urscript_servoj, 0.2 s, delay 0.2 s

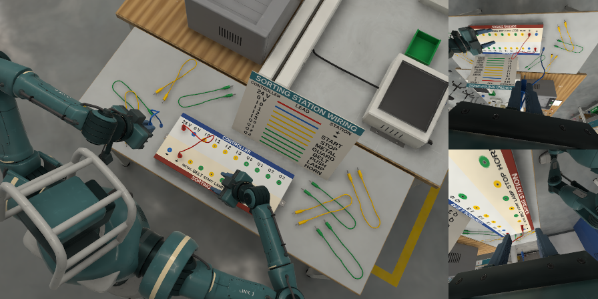R joints 30 72 -46 125 98 -58 -48, 350 -184 186, 6 64 -77, -100 9 0, 50. L joints 142 26 -90 117 115 -83 77, 330 21 504, 44 -12 -89, 26 97 0, 10. Torso joints 476. Base. Camera 111 -325 1511, 25 13 -96, 49 -87 1
servoj([0.5322, 1.2606, -0.7982, 2.1750, 1.7064, -1.0049, -0.8296]) # right
rq_move(139) # right
servoj([2.4714, 0.4531, -1.5677, 2.0382, 2.0085, -1.4458, 1.3491]) # left
rq_move(231) # left
set_torso([0.476])
set_base([0.000, 0.000, 0.0000])

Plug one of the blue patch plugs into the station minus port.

servoj([2.4516, 0.3276, -1.5360, 1.9761, 1.9734, -1.3835, 1.3264]) # left
rq_move(254) # left
